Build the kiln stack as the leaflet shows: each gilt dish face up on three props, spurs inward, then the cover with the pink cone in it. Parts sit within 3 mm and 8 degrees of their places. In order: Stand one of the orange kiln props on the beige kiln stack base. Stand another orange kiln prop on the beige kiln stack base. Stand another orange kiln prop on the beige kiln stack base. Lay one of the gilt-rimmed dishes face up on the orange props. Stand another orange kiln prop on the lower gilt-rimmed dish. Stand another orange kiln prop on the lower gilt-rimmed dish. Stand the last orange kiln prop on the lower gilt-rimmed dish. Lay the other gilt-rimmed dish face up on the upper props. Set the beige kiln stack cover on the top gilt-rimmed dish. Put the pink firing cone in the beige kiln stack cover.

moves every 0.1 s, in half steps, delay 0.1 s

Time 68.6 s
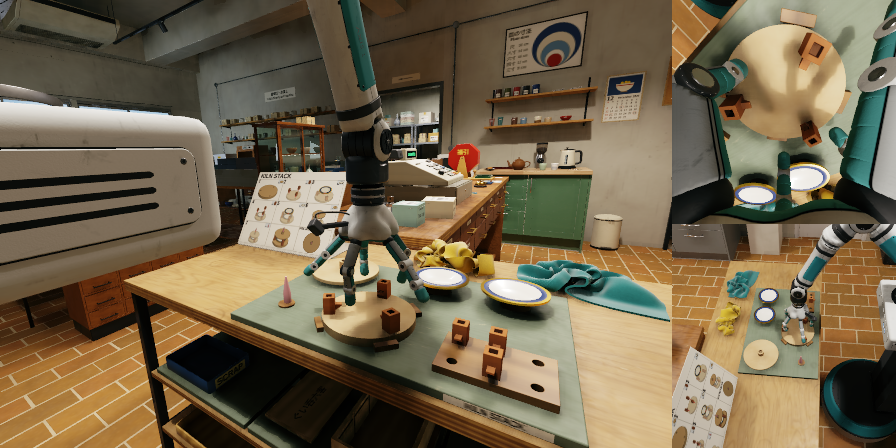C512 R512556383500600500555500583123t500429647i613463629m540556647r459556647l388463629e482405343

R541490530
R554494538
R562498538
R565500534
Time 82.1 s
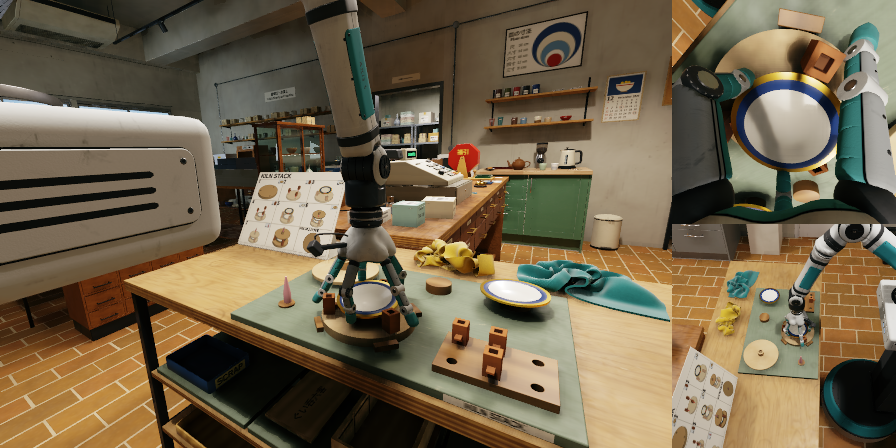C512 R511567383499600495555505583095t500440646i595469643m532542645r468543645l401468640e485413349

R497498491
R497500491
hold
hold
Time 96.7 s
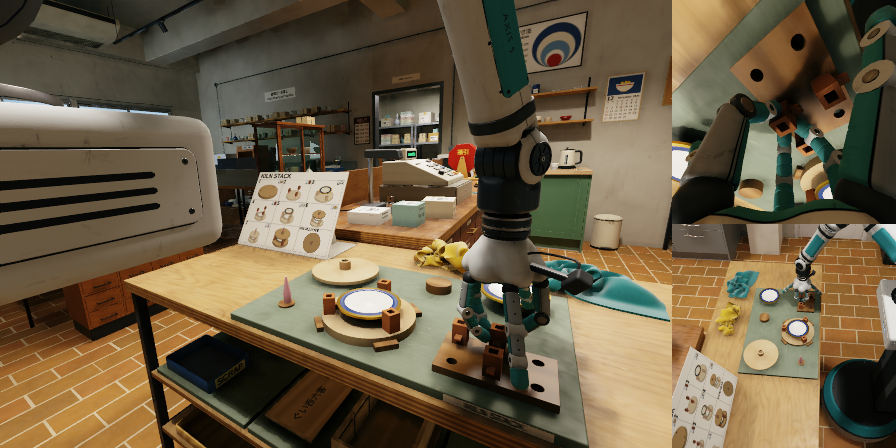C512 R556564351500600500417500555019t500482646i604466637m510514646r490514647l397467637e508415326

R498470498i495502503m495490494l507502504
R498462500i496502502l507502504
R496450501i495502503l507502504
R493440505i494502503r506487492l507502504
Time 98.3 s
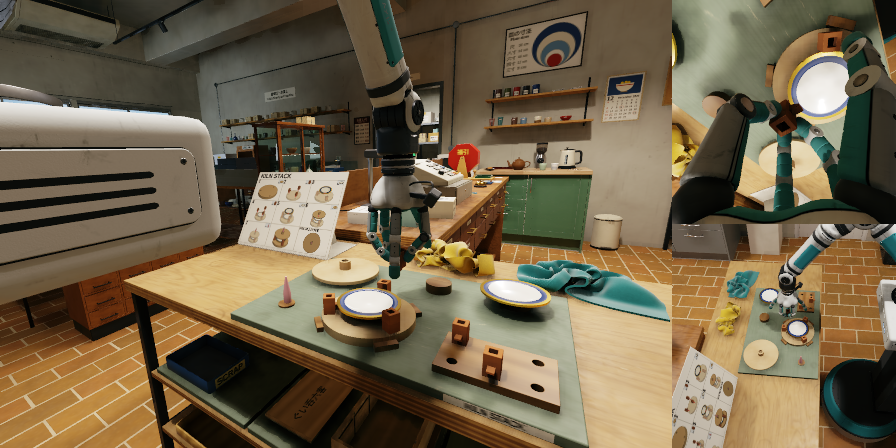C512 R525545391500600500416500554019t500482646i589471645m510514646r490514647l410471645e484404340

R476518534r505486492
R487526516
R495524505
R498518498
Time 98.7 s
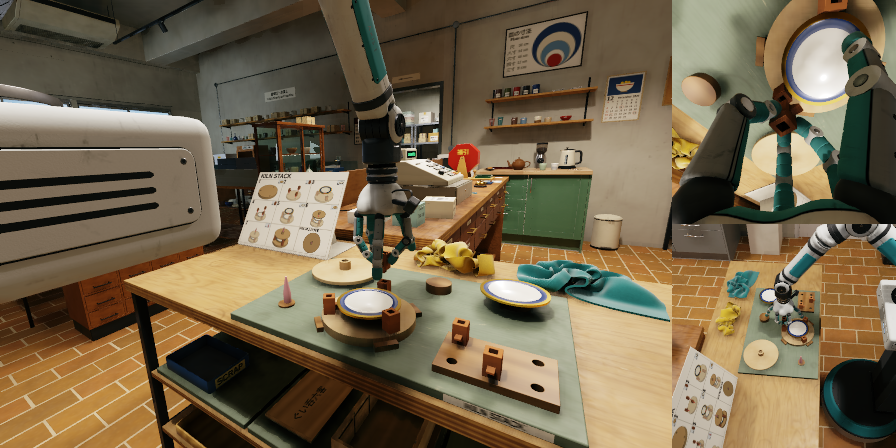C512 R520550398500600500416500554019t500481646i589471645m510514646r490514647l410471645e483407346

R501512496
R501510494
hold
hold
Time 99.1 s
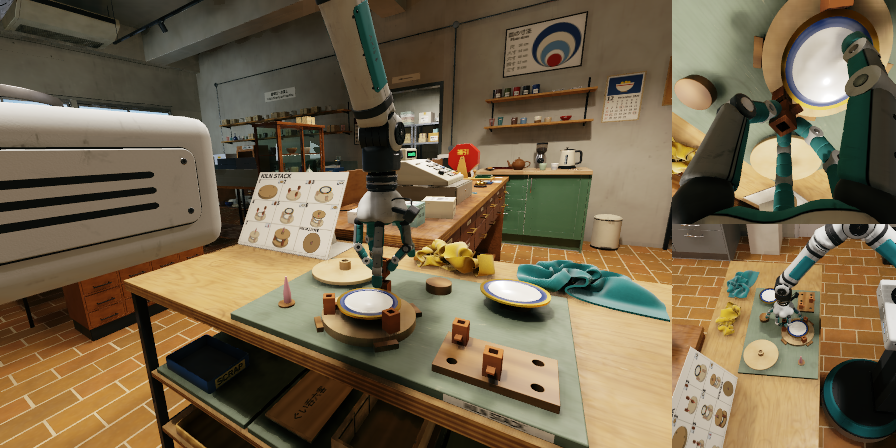C512 R520553398500600500416500554019t500481646i589471645m510514646r490514647l410471645e484409347

hold
R502500498t500516491m497489494r504486493
R504502501
R504504501
R500506498
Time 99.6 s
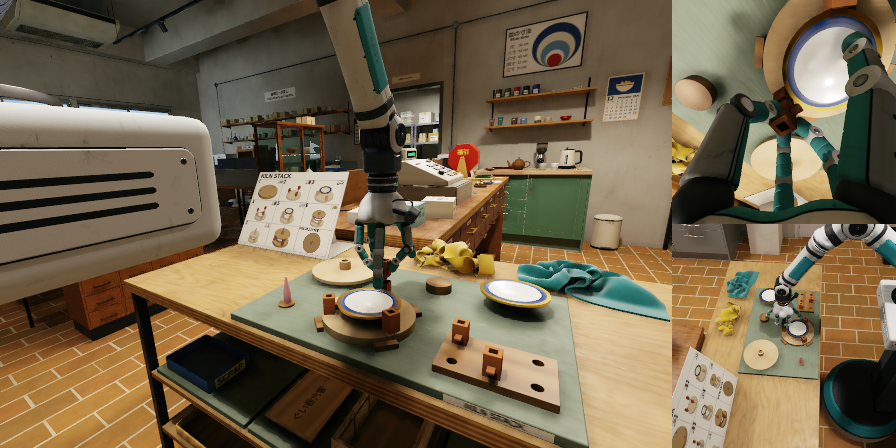C512 R521553398500600500416500554019t500481646i589471645m510514646r490514647l410471645e484410347

hold
R500500498
hold
R500498498
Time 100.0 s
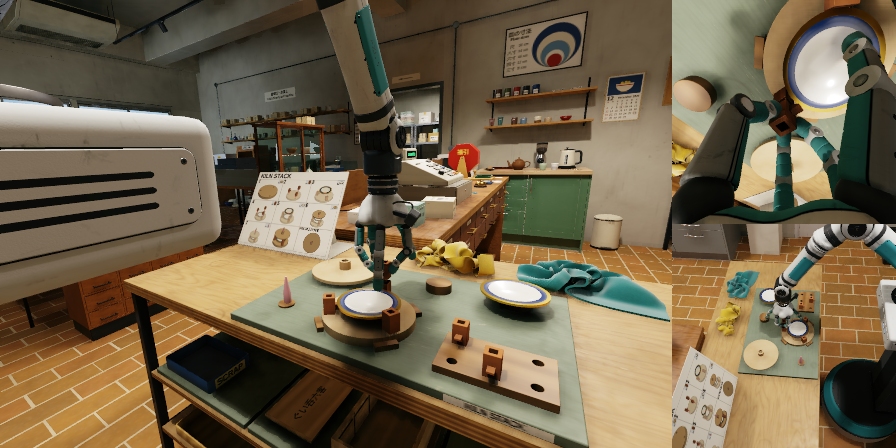C512 R521554398500600500416500554019t500481646i589471645m510514646r490514647l410471645e484411348

hold
hold
R500498500
hold
Rm498489495
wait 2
R501500496
hold
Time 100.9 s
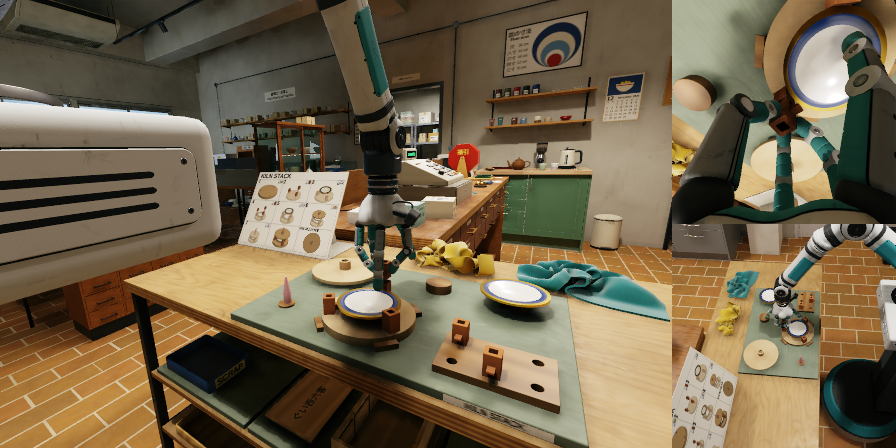C512 R521554399500600500416500554019t500481646i589471645m510514646r490514647l410471645e484411348

R501502496
R500502498
R499504496
R499504496r503485493
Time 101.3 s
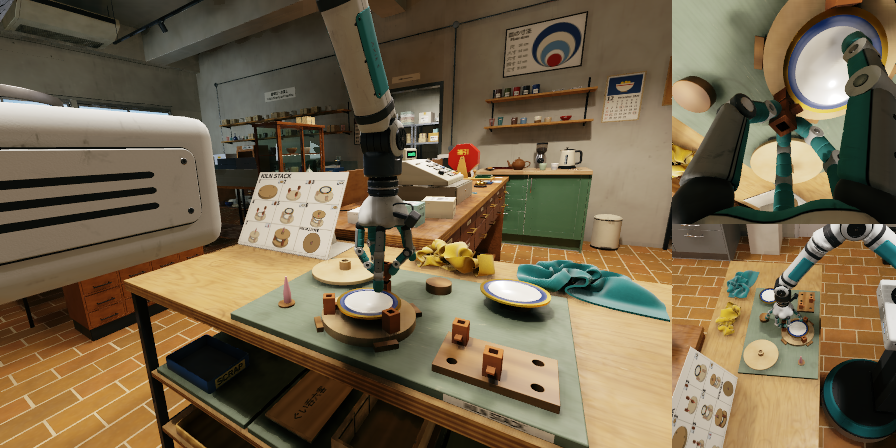C512 R521555398500600500416500554019t500481646i589471645m510514646r490514647l410471645e485411348

R499504496
R500504498
R498504498
hold
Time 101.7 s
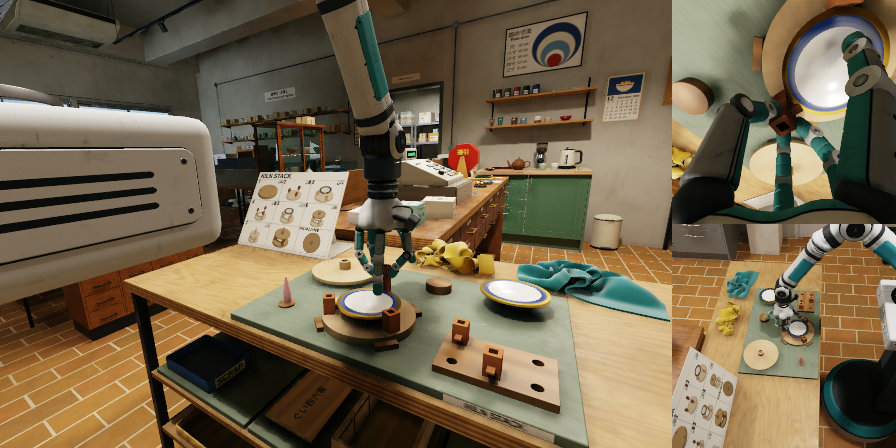C512 R521556398500600500416500554019t500481646i589471645m510514646r490513647l410471645e485412349

R500502498
R500504498
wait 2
R500502498t500509496m499494498r502493497
R498500498t500501500m500499500r500499500
Rt500499500m500501500r499500500
Rm501501500r499500500
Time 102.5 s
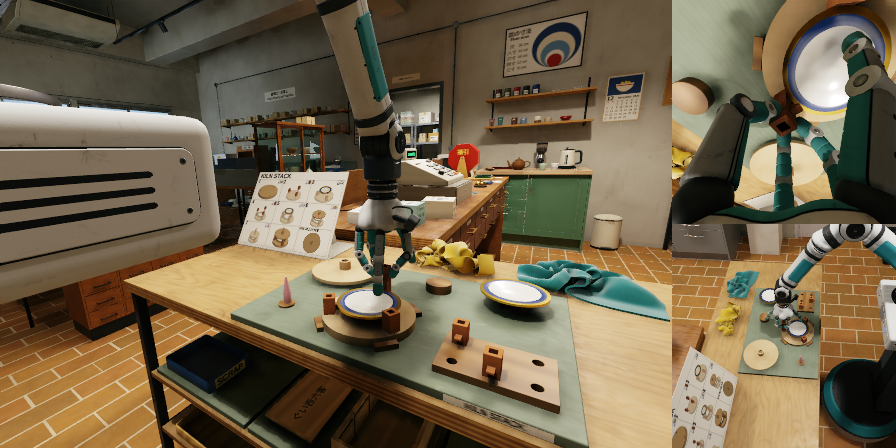C512 R521556398500600500416500554021t500481647i589471645m511515647r490514647l410471645e485412349

Rt500500499r499501499
Rt500499499
Rt500496500i502499499m503504500r496504500l498500499
Rt500491500i512496493m505507500r494508500l488496493
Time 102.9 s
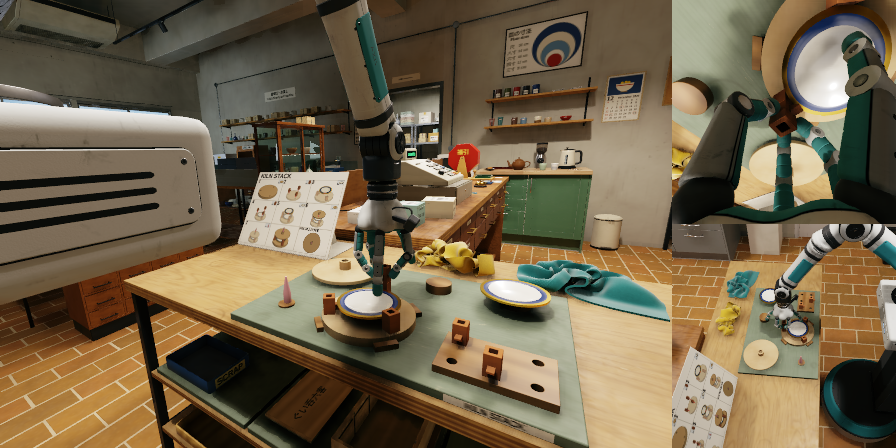C512 R521557398500600500416500554024t500479647i589471645m511516647r489515647l410471645e485412349

Rt500490500i518494489m506508500r494509500l484495490
Rt500495500i517495488l485495490
Ri512496491l488496491
Ri507498494l492497493
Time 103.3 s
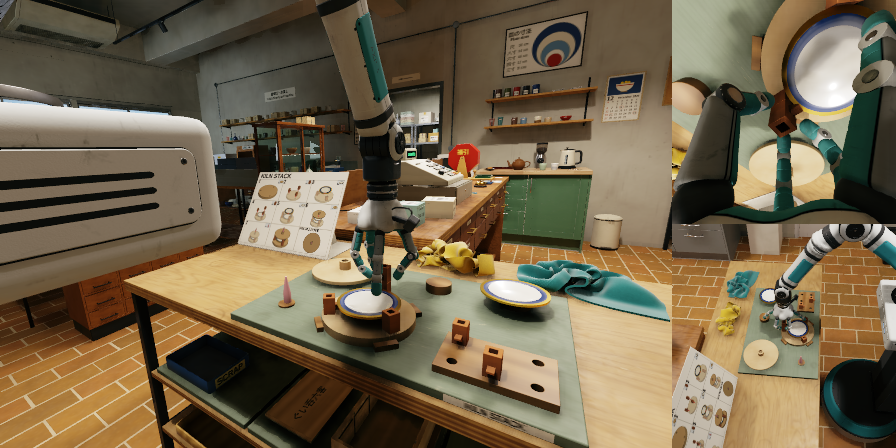C512 R521557398500600500416500554043t500469647i605466636m517523646r483523646l396466637e485412349

Ri504499496
Rl498499498
R500496498l496499496
R500490498i502499498l496499496
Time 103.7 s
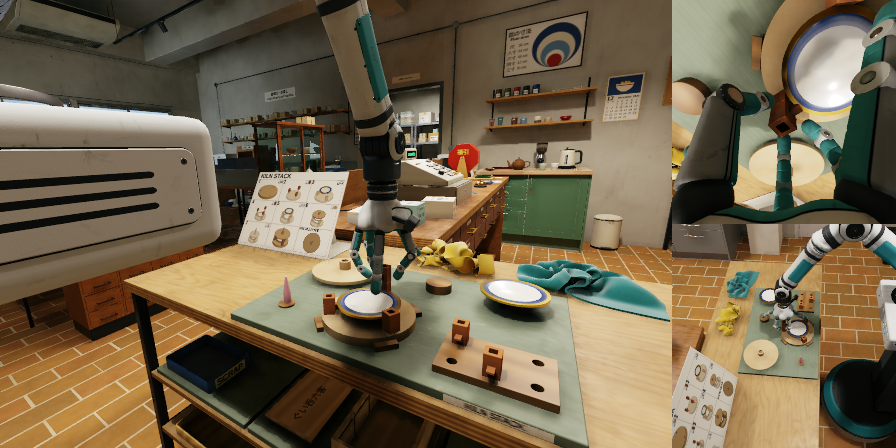C512 R521557398500600500416500554045t500470647i609465633m518524647r482525647l391464632e485412349

R500482498i504498496
R500474498l497499497
R501466494i503499498
R507460481i503499498
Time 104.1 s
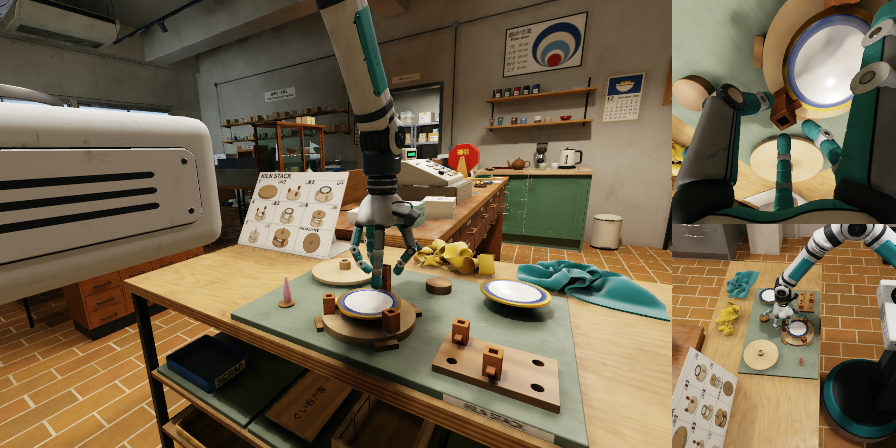C512 R521554398500600500416500554045t500470647i609464633m518524647r482525647l390464632e484410348

R516460466i503499497
R526474444
R532490424i502500498
R540498414
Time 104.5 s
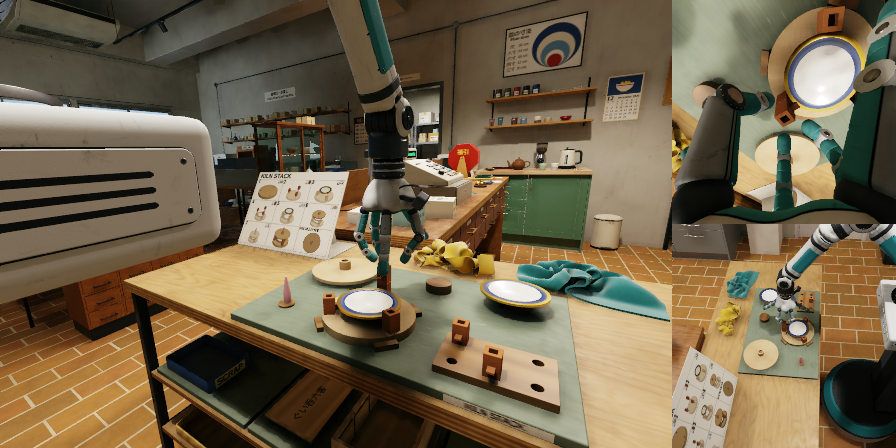C512 R524546392500600501416500554045t500470647i611464631m518524647r482525647l388464630e484404342

R543500408498502500500i503499497
R541498406
R537496407
R537496405500502500500
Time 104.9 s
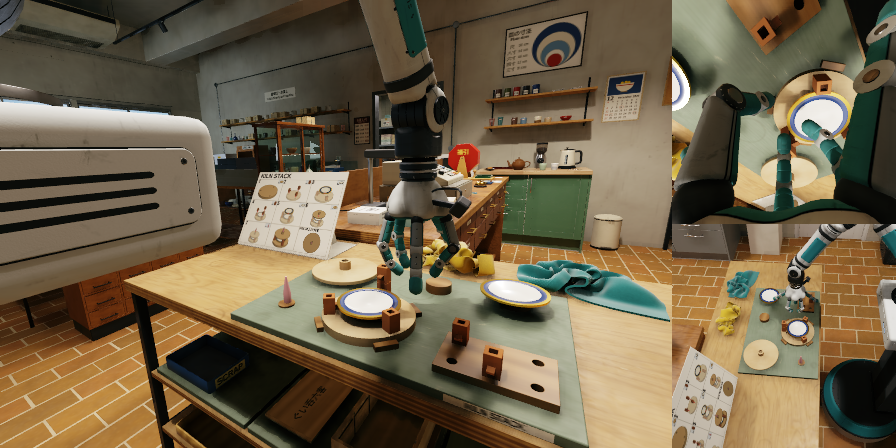C512 R532547375500600500416500555045t500470647i611464631m518524647r482525647l388464630e488401333

R540500403
R540500403
R537500405
R531520420
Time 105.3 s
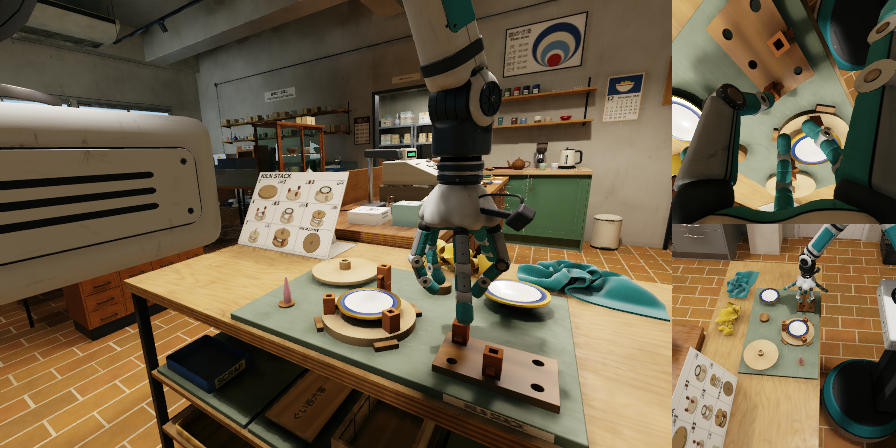C512 R542546353500600501417499555045t500470647i612464630m518524647r482525647l388464630e493399322

R523544439
R512558466
R505560485
R501550494
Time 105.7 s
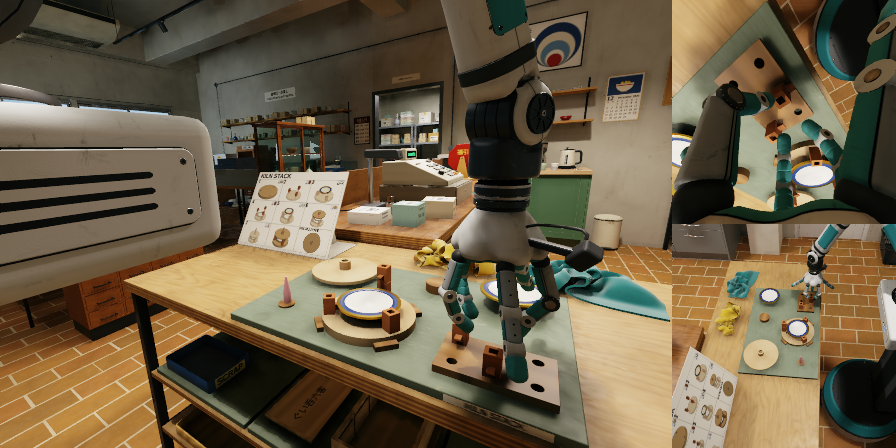C512 R547554340499600501417499555045t500470647i612464630m518524647r482525647l388464630e501403318

R500538498500502498500
R500526500
R498518500
R498510500
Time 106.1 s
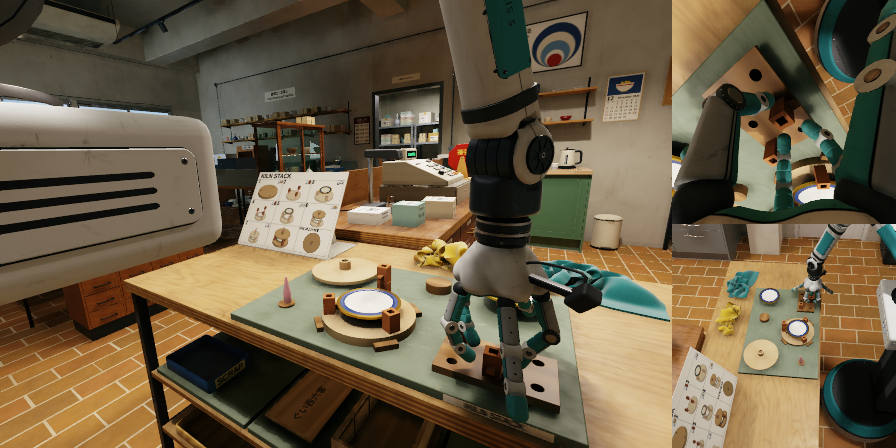C512 R548564339500600500417500556045t500470647i612464630m518524647r482525647l388464630e506410320

R498506500
hold
R500500500
hold
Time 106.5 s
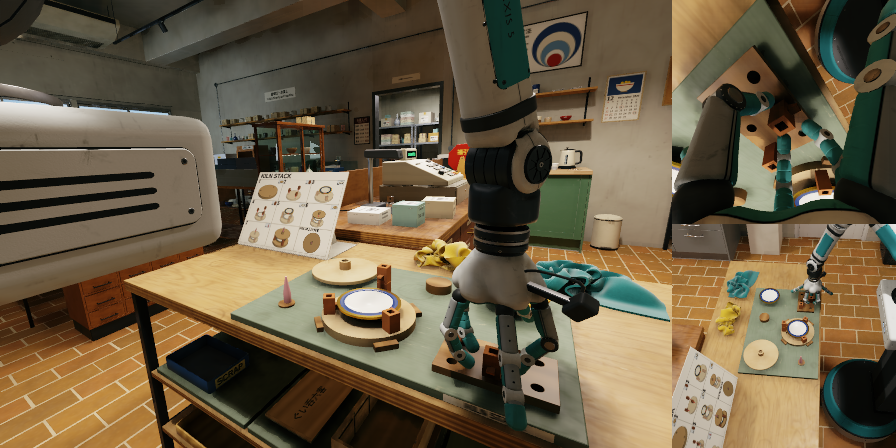C512 R548565339500600500417500556045t500470647i612464630m518524647r482525647l388464630e507411321

hold
R500500500t500502500i501500499m499499500r501499500l499500499
R502502500t500505500m497496500r503496500
Rt500505500
Rt500505500m497496500r503496500
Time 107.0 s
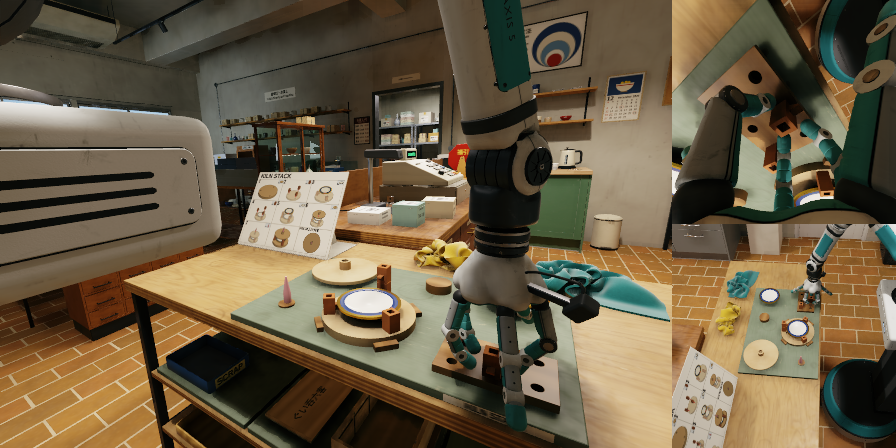C512 R548566340500600500417500556039t500473647i611464631m516522647r484523647l389464631e507412321

Rt500505500m497496500r503496500
Rt500505500m497496500r503496500
Rt500505500m497496500r503496500
Rt500505500m497496500r503496500
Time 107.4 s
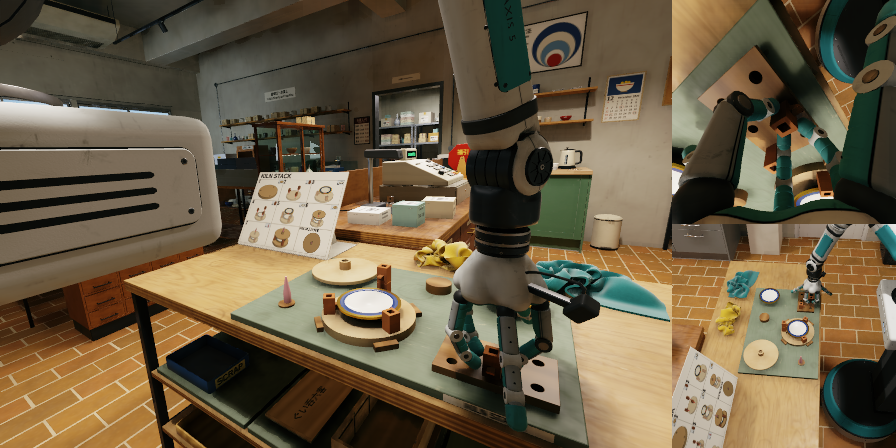C512 R548566340500600500417500556029t500478647i610464631m513518647r486519647l390464631e507412321

Rt500505500m497495500r503496500
Rt500500499m500499500r502497500
Rt500506496m497495497r503495497l499499499
Rt500512493i499500501m494491494r506492494l501500501
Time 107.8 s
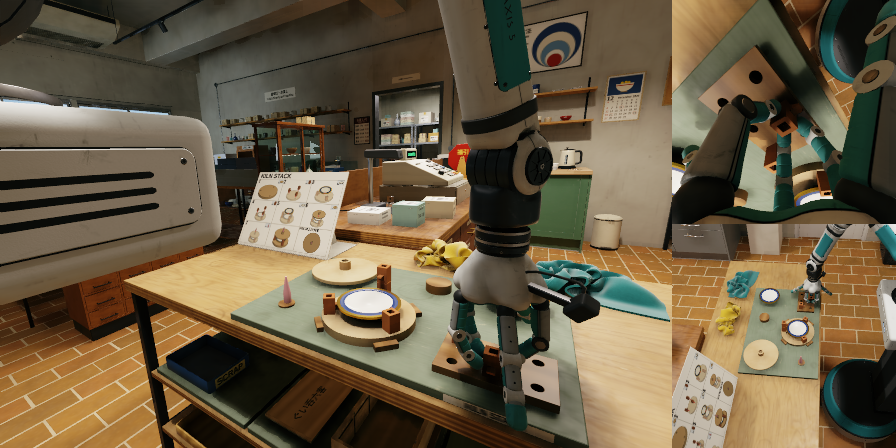C512 R548566340500600500417500556023t500481648i610464631m512516648r489516648l389464631e507412321

Rt500517491i495502504m491488492r508489492l505501504
Ri493502506m492489493r507489493l507502506
R498494498t500515492i494502505r506489494l507502505
R498488498i494502505m493489493l506502505
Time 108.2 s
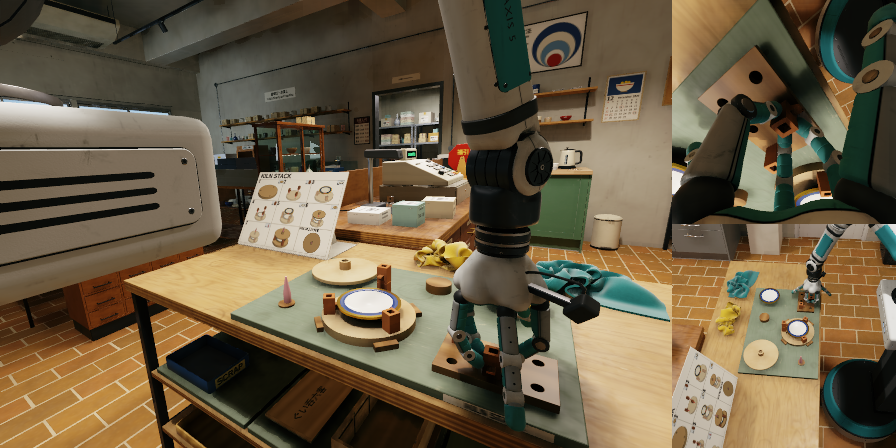C512 R548566340500600500417500556020t500483646i605466636m510515646r490515646l395465636e507412321

R498484498l505502504
R496480497l506502504
R496474497m494489493l502501501
R498466498
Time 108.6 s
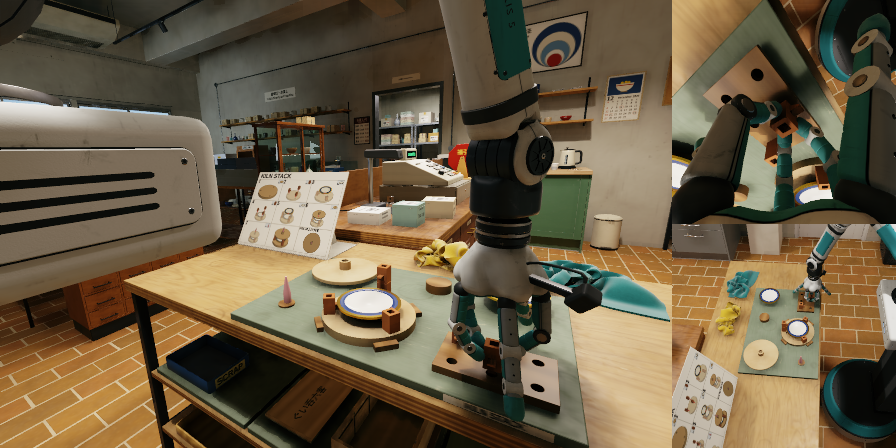C512 R548563339500600500417500556020t500482646i600467640m510515646r490515646l402468641e506410320

R498456500500502500500r505488493l502501501
R497444504500506500500l504502503
R492442509500516502500
R487448514500528502500
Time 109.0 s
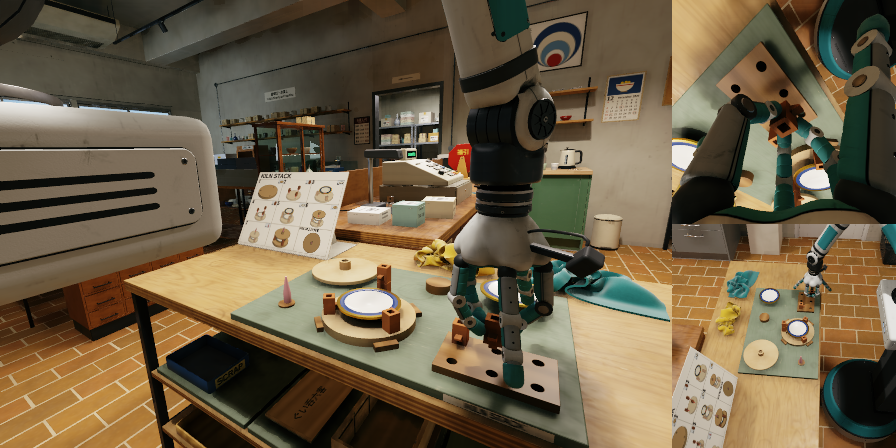C512 R548552340500600500419500559020t500482646i600467640m510515646r490515646l404469642e501403318

R485462516500534500500l500500499
R483476515500536500500
R481488515500538500500m495489494l500499499
R479494515500538500500l504501502
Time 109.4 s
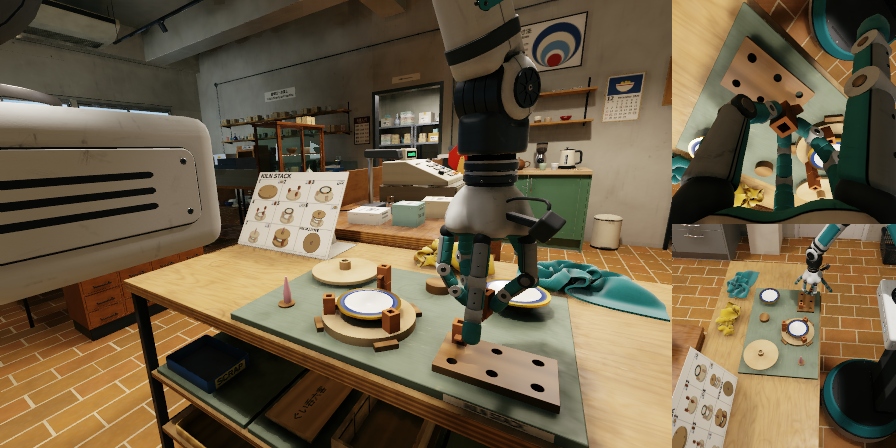C512 R544546343500600500437500577020t500482646i600467640m510515646r490515646l405470642e495398318

R479496515500538500500
R481498515500538500500l505502502
R481498515500538502500
R481496517500538502500
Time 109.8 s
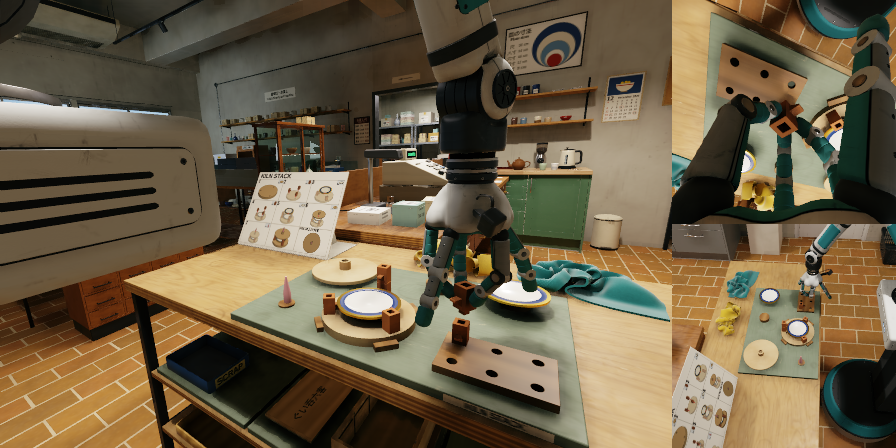C512 R540545347500600500461500592020t500482646i600467640m510515646r490515646l410471645e492397319

R481496515502538500500
R481498513502536500500
R481498513500536500500
R481498513500538500500m495489494r504488494
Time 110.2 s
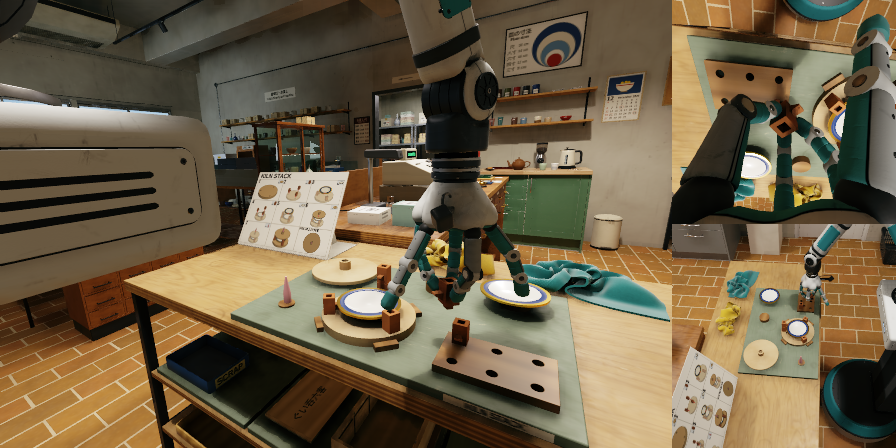C512 R536545350500600500489500599020t500482646i600467640m510515646r490515646l411471645e490396321

R481500513500538500500
R481500513500538500500
R481500515500538500500
R480498519500538500500
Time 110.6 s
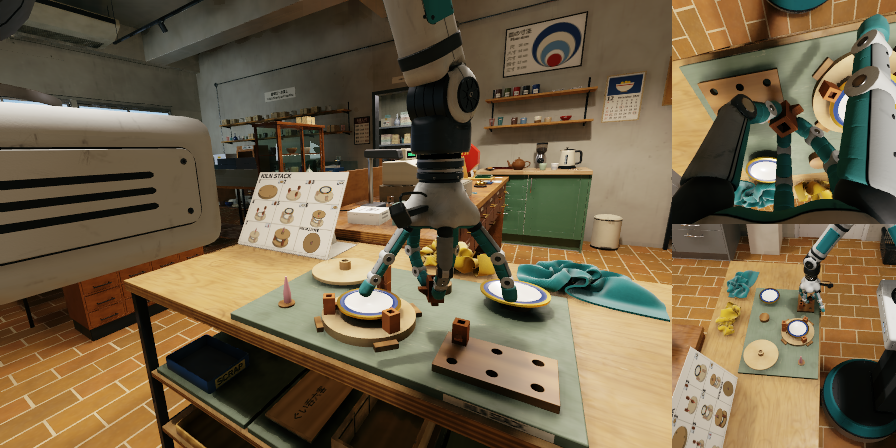C512 R533545354500600500517500598020t500482646i600467640m510515646r489515646l411471645e489396323

R480498519502538500500
R481498517502538500500
R481498515500536500500
R483498515500536500500m496489494
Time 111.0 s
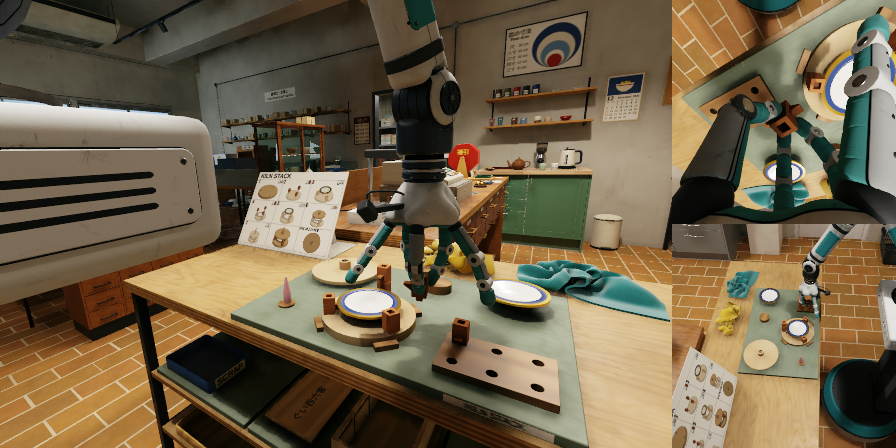C512 R528545358500600500544500590020t500482646i600467640m510515646r489515646l411471645e487396325

R481498515500538500500
R479496513500538500500
R479498513502538500500
R481500513502538500500
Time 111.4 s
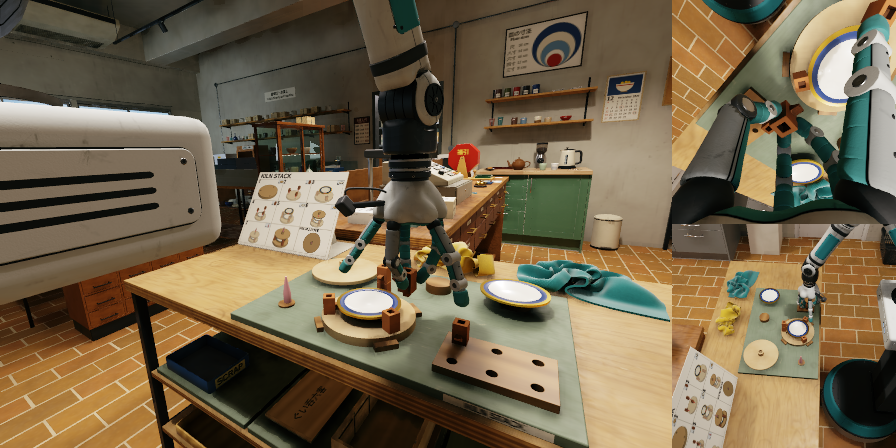C512 R524545361500600500568500574020t500482646i600467640m510514646r489515646l411471645e484395327

R483504515500538500500
R481508517500538500500
R483516515500532500500
R488524510500524500500
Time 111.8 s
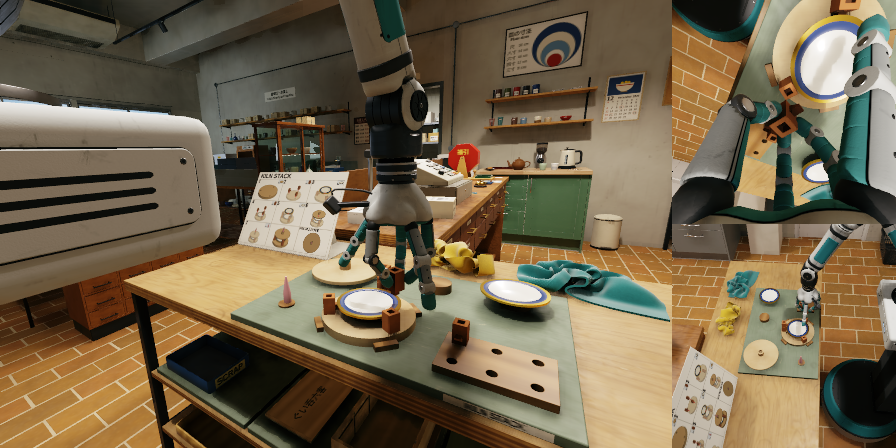C512 R520547365500600500586500552020t500482646i600467640m510514646r489515646l411471645e483396329

R493528505502516500500
R496524499
R498516498
R501510496500500500500t500516491m497489494r504488493
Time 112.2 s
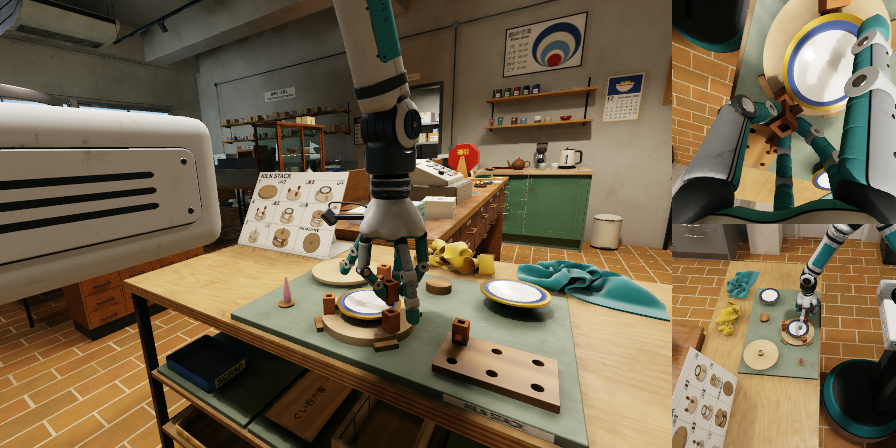C512 R519552366500600500590500543020t500482646i600467640m510514646r489515646l411471645e485399333

R501506496
hold
hold
hold
R500502498
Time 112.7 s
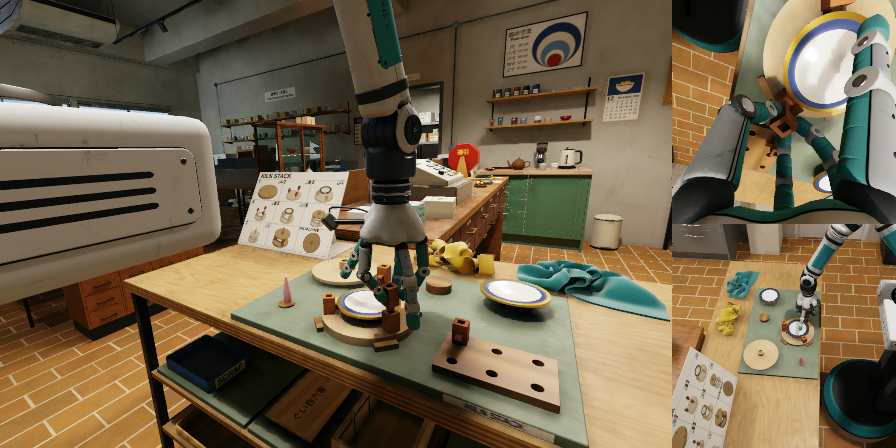C512 R519554366500600500590500543020t500482646i600467640m511514646r489515646l411471645e486400334

R502504500
hold
hold
Rm497489495r503488494
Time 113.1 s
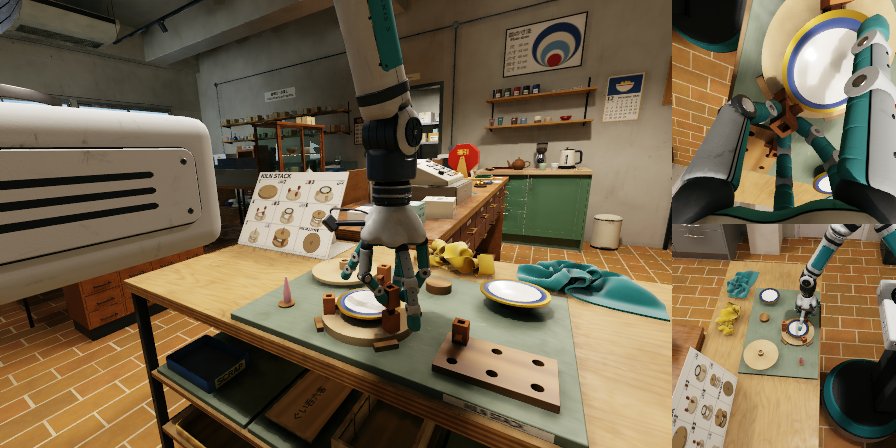C512 R520554366500600500590500543020t500482646i600467640m511514646r489515646l411471645e486401334

hold
hold
R499498496
hold
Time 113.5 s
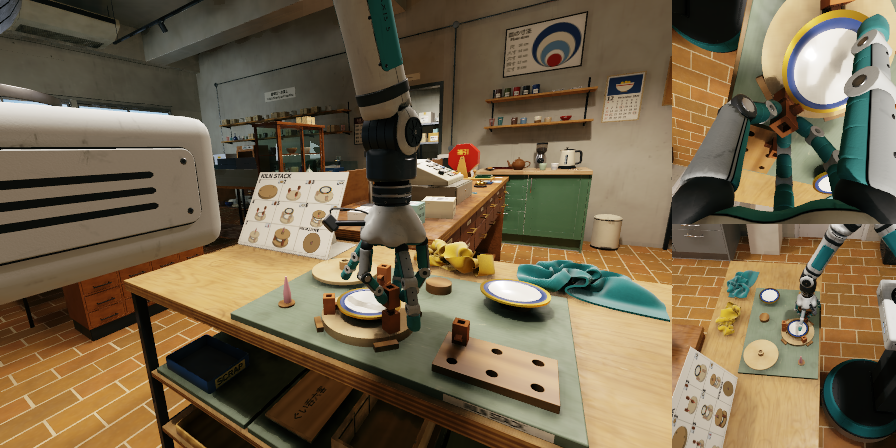C512 R519554366500600500590500543020t500482646i600467640m511514646r489515646l411471645e486401334

hold
hold
R500500498
R500502498
R501502496
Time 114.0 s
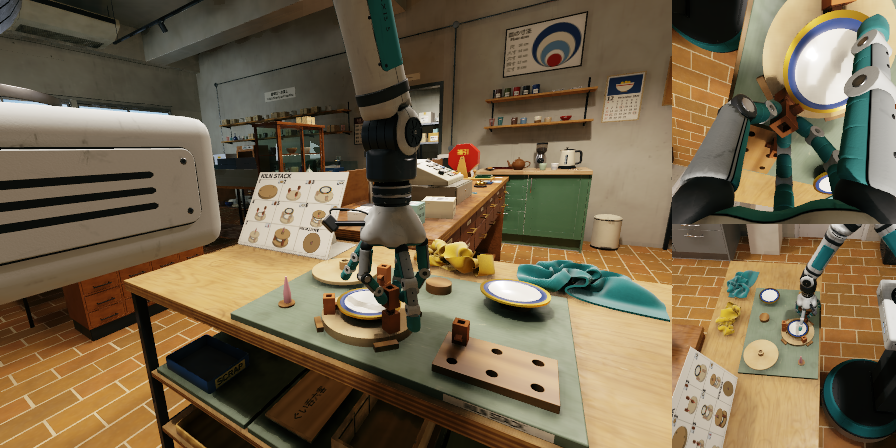C512 R519554366500600500590500543020t500482646i600467640m511514646r489515646l411471645e486401334

R501504496
R498504498
R498504498
R500506498
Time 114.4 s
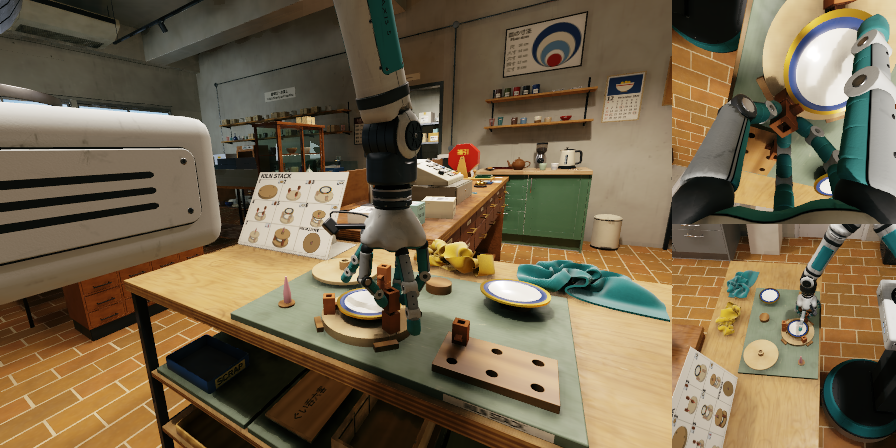C512 R519556366500600500590500543020t500482646i600467640m511514646r489515646l411471645e487401334

R500506498
R500504498
R500502498
hold
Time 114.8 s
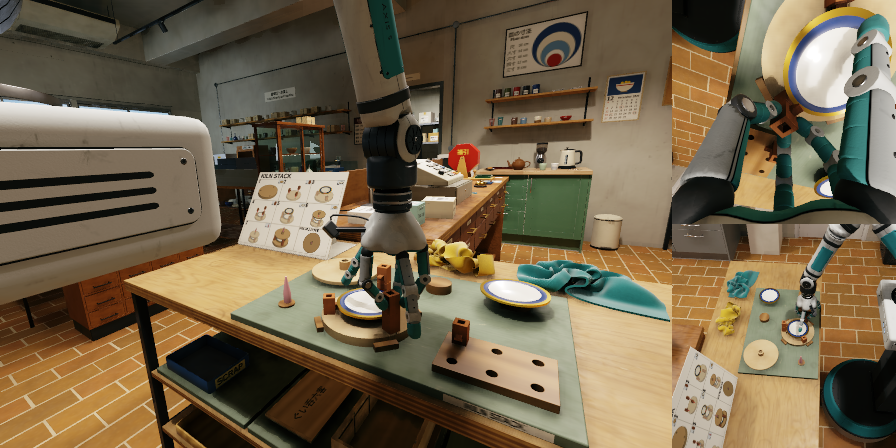C512 R520557366500600500590500543020t500482646i600467640m511514646r489515646l411471645e488402335

R501502496
hold
hold
R498500498t500512493m497491496r503491496
R498498500t500504498m499497499r501497499
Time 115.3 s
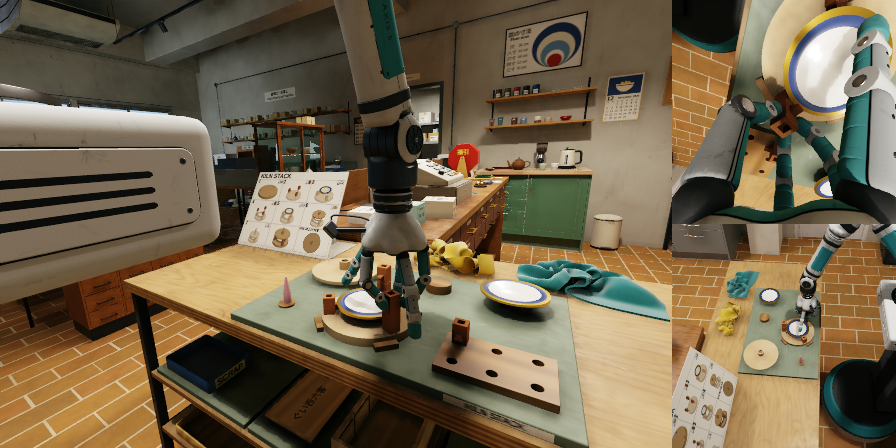C512 R520557366500600500590500543020t500482646i600467640m511514646r489515646l411471645e488402335

Rt500499500m501500500r499500500
Rm501500500
Rm501501500r499500500
Rt500500499r499501500
Rt500497499i501500499m502502499r498502499l498499499
Rt500492500i505498496m505506500r495506500l491497495
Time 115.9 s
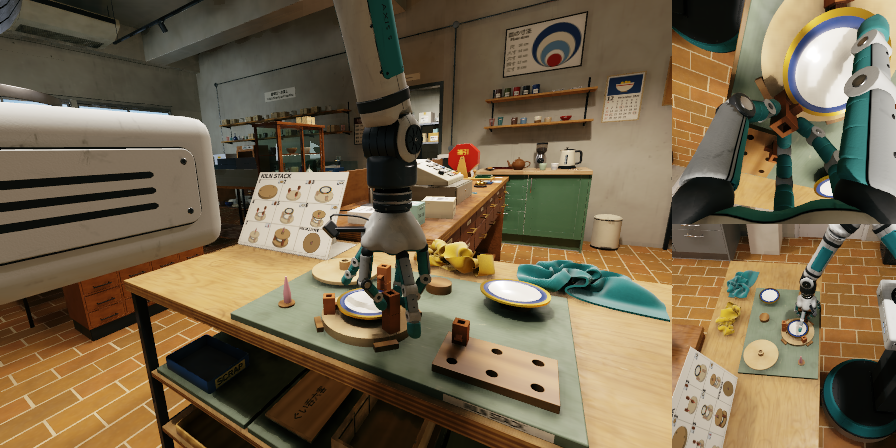C512 R520557366500600500590500543024t500480647i600467640m512516647r488516646l411471645e488402335

Rt500489500i508497494m506508500r494508500l487496493
R500498498t500492501i509497493l483495490
Rt500497500i507498494l489496492
Rl491497492
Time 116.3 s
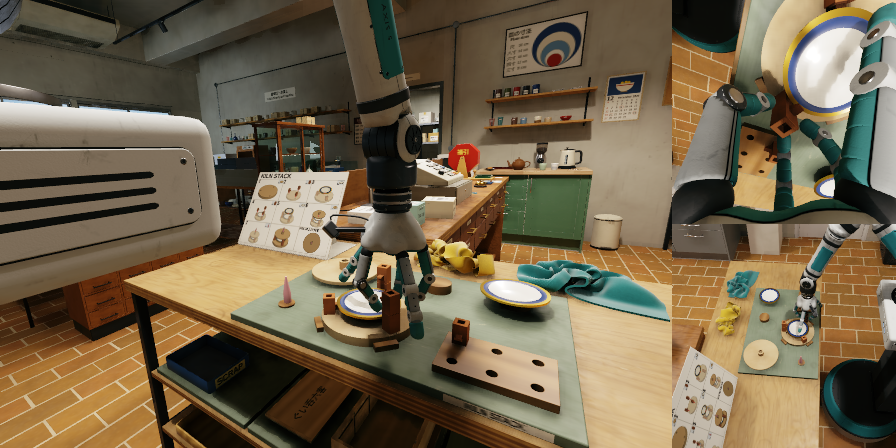C512 R520557366500600500590500543042t500470646i607465634m517523646r483523646l398467638e488402335

Ri504499497l494498495
Rl495498496
hold
R498492498
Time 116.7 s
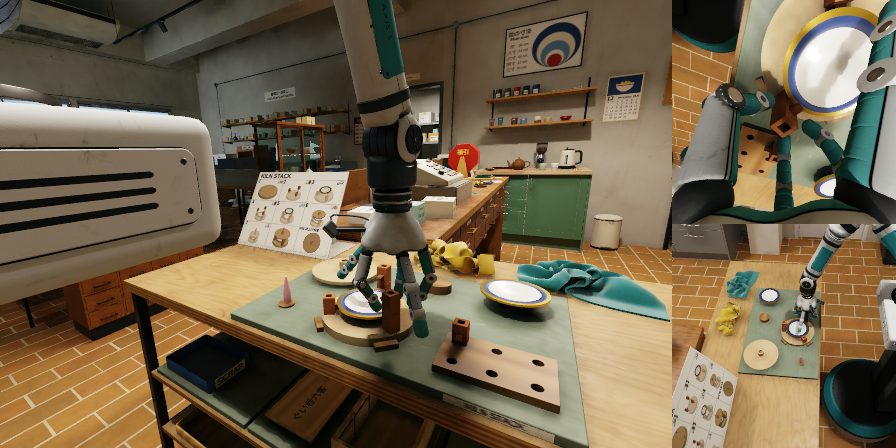C512 R520557366500600500590500543045t500470646i611464631m518524646r482525646l388464630e488402335

R498482498l499500499
R498472500
R502466500500502500500
R509462495500510500500
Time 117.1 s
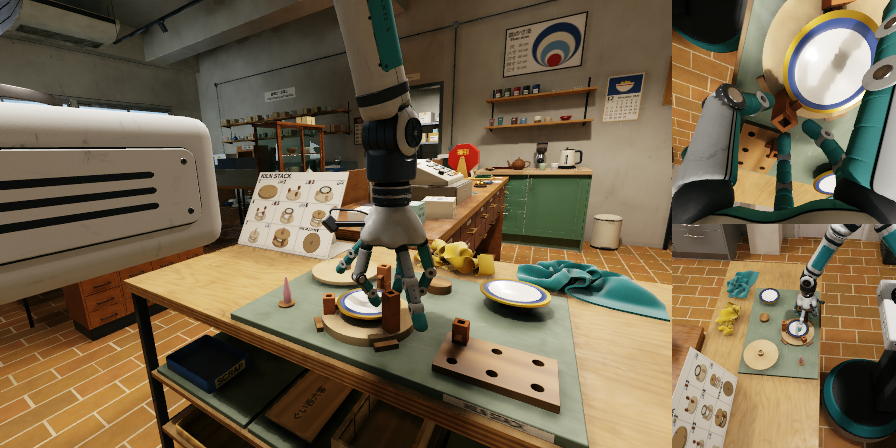C512 R519554366500600500590500543045t500470646i612464629m518524646r482525646l389464631e486400334

R518462489500520500500
R525472486500528500500
R529486487500534500500
R531494487500536500500
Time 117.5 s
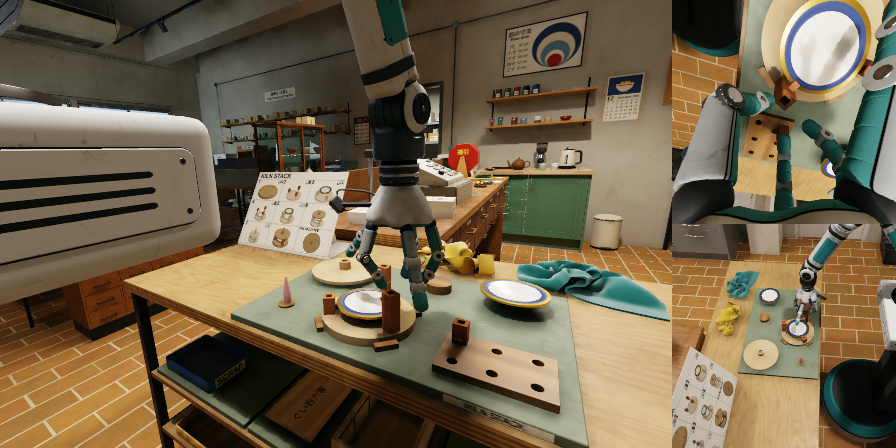C512 R523546365500600500595500531045t500470646i612464629m518524646r482525646l389464631e484396329

R531496487500538500500
R531498487500538500500
R530500489500536500500
R529500487500536500500
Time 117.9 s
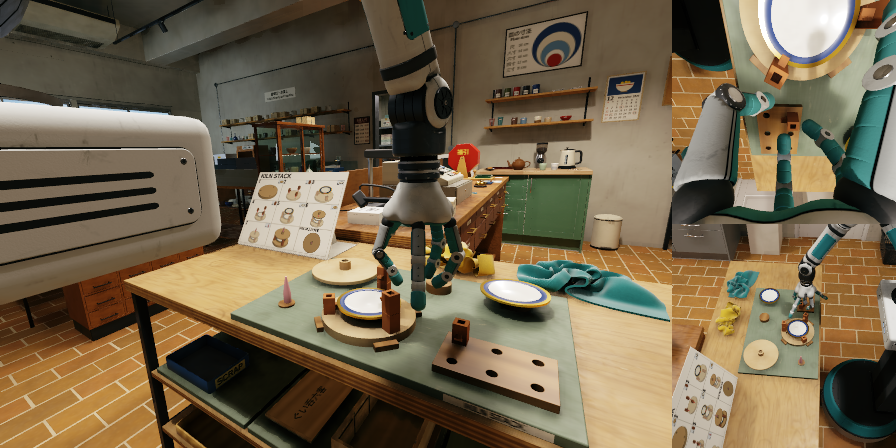C512 R530546363500600500600500503045t500470646i612464629m518524646r482525646l389464631e487397328

R529498487500536500500
R531498487500536500500
R531502487500536500500
R531506487500536500500
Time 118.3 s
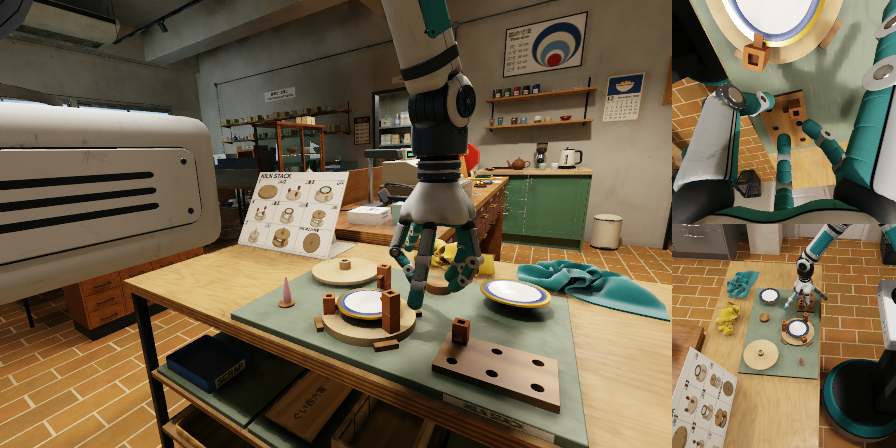C512 R536546361500600500597500476045t500470646i612464629m518524646r482525646l389464631e490399326

R531514487500536500500
R529530487500532498500
R522546488500528498500
R514554492500518500500
